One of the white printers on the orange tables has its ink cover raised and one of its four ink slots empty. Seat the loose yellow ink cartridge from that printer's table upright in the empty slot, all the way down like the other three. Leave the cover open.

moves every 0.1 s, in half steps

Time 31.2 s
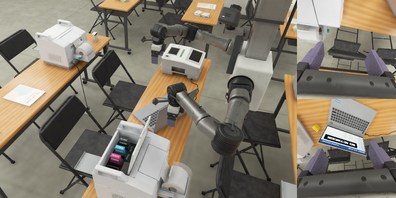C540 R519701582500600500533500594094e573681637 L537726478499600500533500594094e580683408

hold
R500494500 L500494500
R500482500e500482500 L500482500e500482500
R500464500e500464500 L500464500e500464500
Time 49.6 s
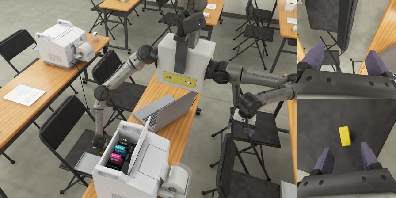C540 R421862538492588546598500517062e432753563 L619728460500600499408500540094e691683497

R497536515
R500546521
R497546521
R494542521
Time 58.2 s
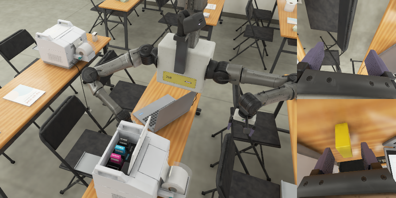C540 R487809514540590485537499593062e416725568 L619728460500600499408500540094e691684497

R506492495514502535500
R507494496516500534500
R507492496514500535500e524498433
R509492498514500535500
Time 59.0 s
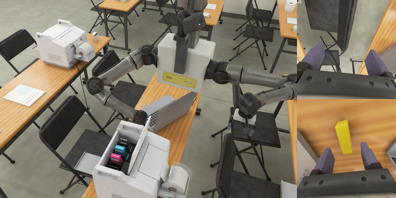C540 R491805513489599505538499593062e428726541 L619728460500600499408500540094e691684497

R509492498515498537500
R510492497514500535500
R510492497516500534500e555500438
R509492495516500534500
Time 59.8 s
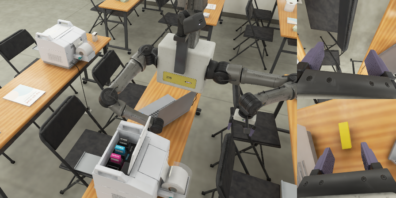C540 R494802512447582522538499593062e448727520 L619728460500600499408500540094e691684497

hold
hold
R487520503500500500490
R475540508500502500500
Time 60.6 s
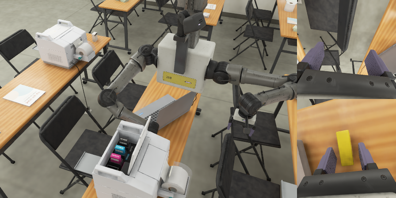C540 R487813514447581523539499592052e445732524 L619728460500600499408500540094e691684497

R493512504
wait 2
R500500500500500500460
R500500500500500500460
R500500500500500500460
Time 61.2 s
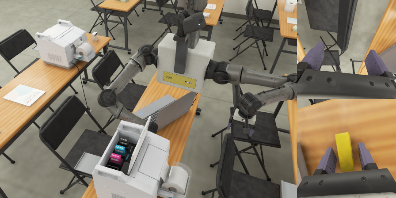C540 R486815515447581523539499592052e445733525 L619728460500600499408500540094e691684497

hold
R500500500500500500460
R500500500500500500461
hold
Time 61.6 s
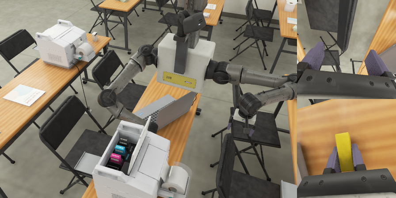C540 R486815515447581523539499592024e445733525 L619728460500600499408500540094e691684497

hold
hold
hold
R499492498499500498500
R500482497496500493500
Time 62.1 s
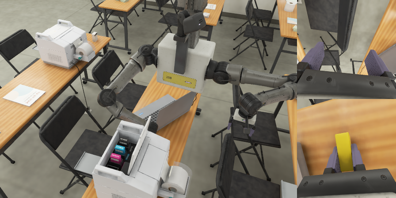C540 R486814515447582523539499592024e445732525 L619728460500600499408500540094e691684497

R503482497493500482500
R503488497488498471500
R504490499486498468500
R504488499486498465500
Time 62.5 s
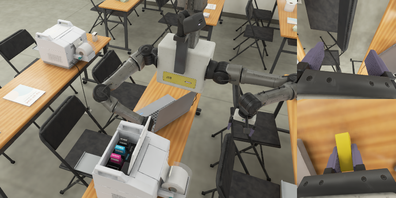C540 R487811514466593514537499593024e437728531 L619728460500600499408500540094e691684497

R506488498486498465500
R504488499486498465500
R504490499486500465500
R503490500486500465500
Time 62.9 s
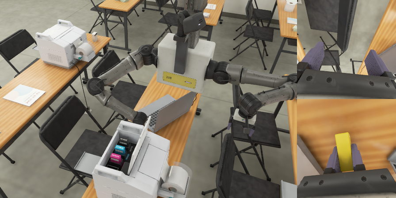C540 R488808514492600504536499593024e427726542 L619728460500600499408500540094e691684497

R502488499486498465500e464484557
R500488500487498466500
R500488500487498466500
R498490501488498463500
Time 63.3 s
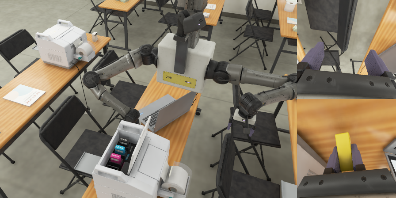C540 R488806514517598494535499594024e420723555 L619728460500600499408500540094e691684497

R496494501488498463500
R494498502486498465500
R497502503486498465500
R500506503489498465500
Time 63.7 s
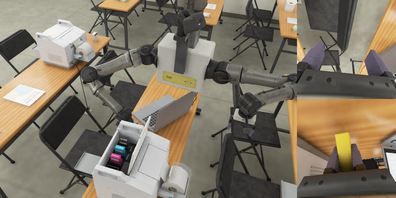C540 R487805514540591487533499594024e415723567 L619728460500600499408500540094e691684497

R500506500489498465500
R500506500488498463500
R501508502488500463500
R503510500487500466500
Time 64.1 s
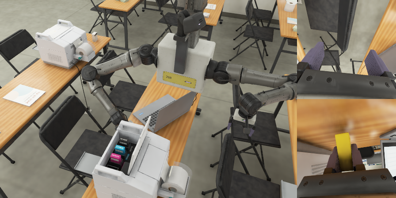C540 R487807514565573479532499595024e415725574 L619728460500600499408500540094e691684497

R504508499487498466500
R504508499487498466500
R500512500492500478500
R500514500
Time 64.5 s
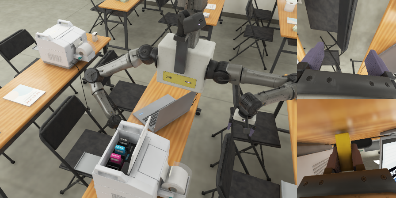C540 R488810514577558475531499595024e417735583 L619728460500600499408500540094e691684497

R500508497
hold
hold
R500500503
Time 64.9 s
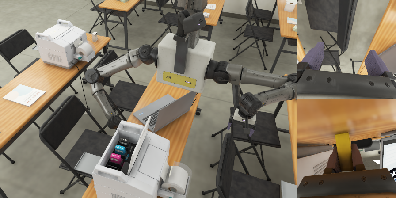C540 R488810514577558475531499595024e418736583 L619728460500600499408500540094e691684497

hold
R500500500
R500500500499498498532
hold
R500500500500500500500
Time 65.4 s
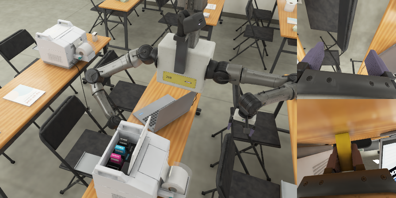C540 R488811514578558475531500595024e418736583 L619728460500600499408500540094e691684497

hold
hold
hold
hold
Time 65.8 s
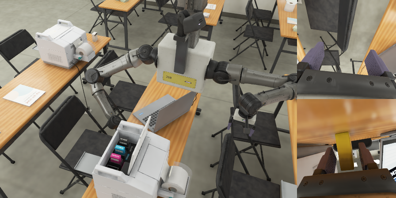C540 R488811514578558475531500595056e418736583 L619728460500600499408500540094e691684497

hold
R500496500502500506506
R500488500504500515500
R499482498508500522500
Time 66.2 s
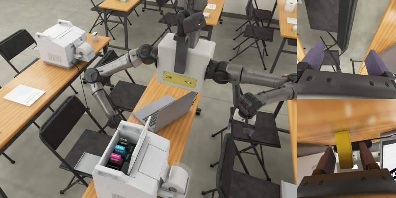C540 R488809514575562476531500595056e417733581 L619728460500600499408500540094e691684497

R499480498510500528500e485436448
R500482500510500531500e488432437
R500482500511500532500e495444444
R501484502511500532500e499468464
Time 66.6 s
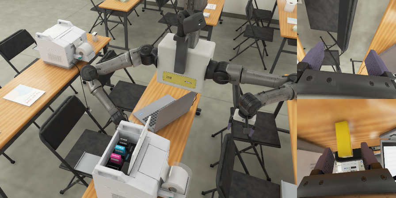C540 R488806514562576480531499595062e414720570 L619728460500600499408500540094e691684497

R501484502511500532500e502486475
R500484500511500532500
R500482497510500533500
R500482497510500533500
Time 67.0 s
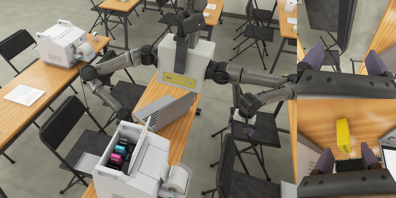C540 R488802514538592488531499595062e415718564 L619728460500600499408500540094e691684497

R502482499511500532500
R504482499511500532500
R504482499511500532500
R505482496510500531500
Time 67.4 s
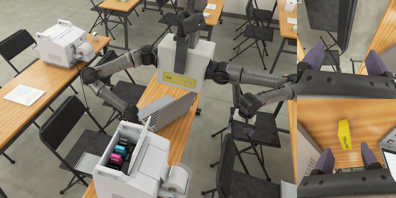C540 R488798514518598495531499595062e418716553 L619728460500600499408500540094e691684497

R507484496509500529500
R507488499508500522500e524488451
hold
hold
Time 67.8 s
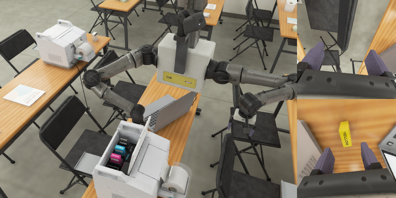C540 R490795514500600501531499595062e423714544 L619727460500600499408500540094e691683497

hold
R500500500
R494508500500498500487
R481520505
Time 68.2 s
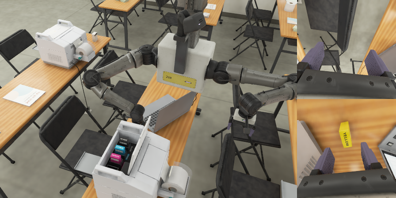C540 R489796513500600501531499595062e423714544 L619728460500600499408500540094e691684497

R474534509
R476544509
R485548504500498500500
R496544501
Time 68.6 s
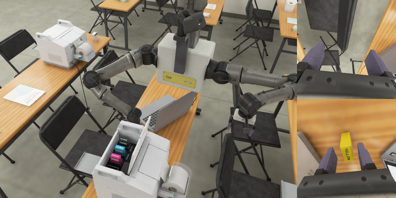C540 R485803515500600501530499595049e422718548 L618728460500600499408500540094e691684497

R500536500
R500528500
R498518501
hold
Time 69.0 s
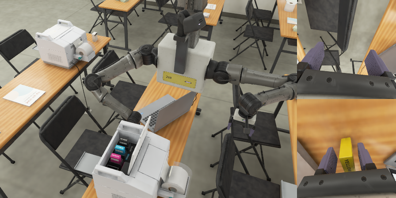C540 R484811515500600501530499595049e423722548 L619728460500600499408500540094e691684497

R500500500
R500500500500500500460
R500500500500500500460
R500500500500500500460
R500500500500500500460
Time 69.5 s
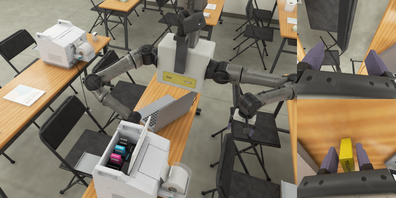C540 R484811515500600501530499595037e423722548 L619728460500600499408500540094e691684497

R500500500500500500463
hold
hold
hold
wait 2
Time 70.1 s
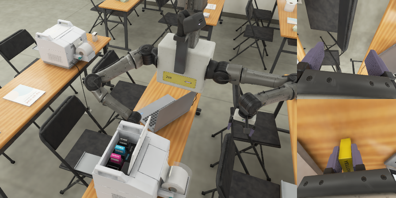C540 R484811515500600501530499595023e423722548 L619728460500600499408500540094e691684497

R502482499e497486497
R502462499e493474498
R499436498e487460503
R497416497e484448509
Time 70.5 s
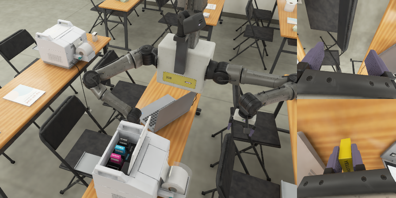C540 R484801515500600501530499595023e421717548 L619728460500600499408500540094e691684497

R499402493e484438509
R498396488e486436509
R497394487e488434510
R494394484e491434511
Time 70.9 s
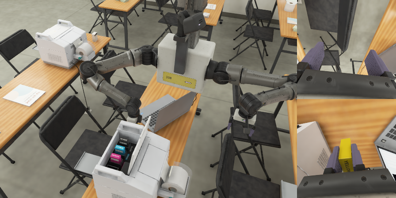C540 R484778513500600501530499595023e418704550 L619728460500600499408500540094e691684497

R495396481e493434511
R495398478
R494402474
R494416474
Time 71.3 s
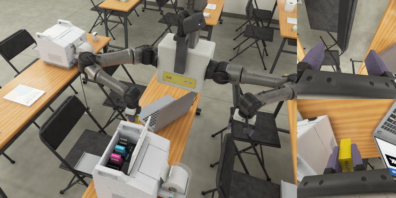C540 R483757508500600501530499595023e417690552 L619728460500600499408500540094e691684497

R497450484
hold
R502500499
hold
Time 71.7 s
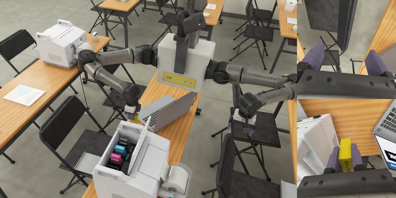C540 R482753506500600501530499595023e418687552 L619728460500600499408500540094e691684497

R499494498
R495466488
R491432476e504460505
R489412465500502500500e508450504
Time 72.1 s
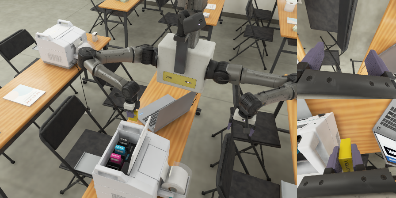C540 R481745504500600501530499595023e418683553 L619728460500600499408500540094e691684497

R487408456e512452498
R485416445e514460488
R482430432e518468477
R475462417e520486465
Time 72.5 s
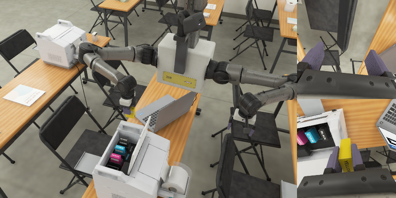C540 R477726490500600501531499595023e421674550 L619728460500600499408500540094e691684497

R470488405e524502457
R468508399e527512448
R466520398e529516444
R466524398e532518442
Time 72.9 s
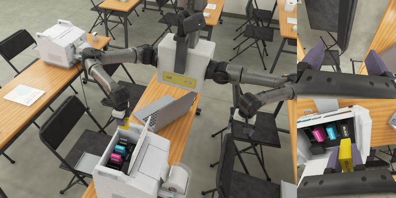C540 R470728468500600502531498595023e427676539 L619727460500600499408500540094e691684497

R468526399e536522441
R468526399e544524440
R468524399
R467528402
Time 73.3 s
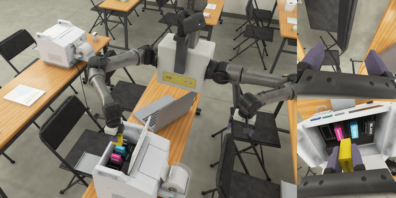C540 R464732450500600502531498595023e437681526 L619728460500600499408500540094e691684497

R469530404
R473538418
R480542436
R486542462
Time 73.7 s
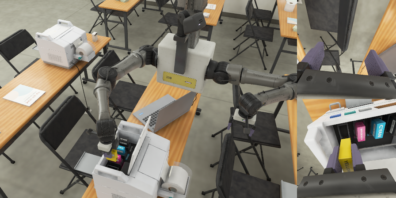C540 R459740432500600502531498595023e450689513 L619728460500600499408500540094e691684497

R492536481
R495522494
R499508498
hold
hold
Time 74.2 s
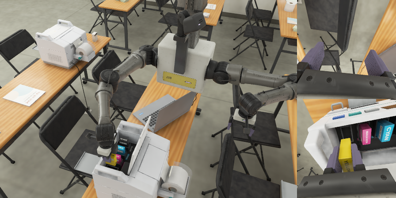C540 R458745430500600501531499595023e453692511 L619728460500600499408500540094e691684497

R497524503
R494548505500502500500
R492556506
R495548504
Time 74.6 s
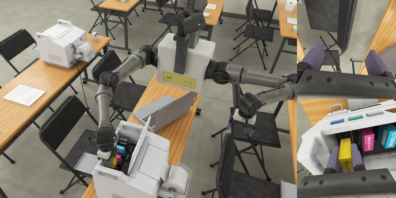C540 R457753430500600501531499595023e452696511 L619728460500600499408500540094e691684497

R498538501
R500532500
R502526499
R501524502
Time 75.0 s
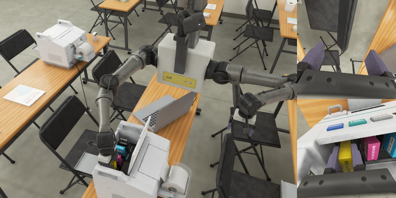C540 R457760430500600501531499595023e453700511 L619728460500600499408500540094e691684497

R500514500
hold
hold
R500500500
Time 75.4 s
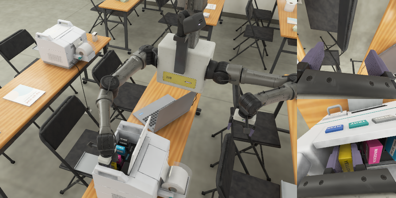C540 R457762430500600501531499595023e453701511 L619728460500600499408500540094e691684497

R500502500
R498512501
R498520501
R501526502
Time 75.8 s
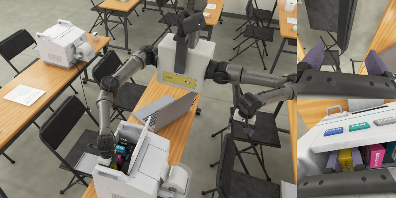C540 R456765431500600501531499595023e453703511 L619728460500600499408500540094e691684497

R501524502500500500517
R500514500
hold
hold
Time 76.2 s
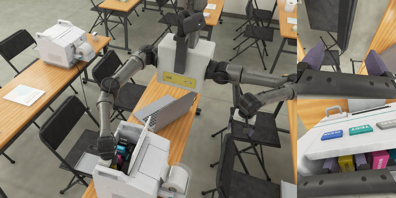C540 R456767431500600501531499595038e453705511 L619728460500600499408500540094e691684497

hold
hold
hold
hold
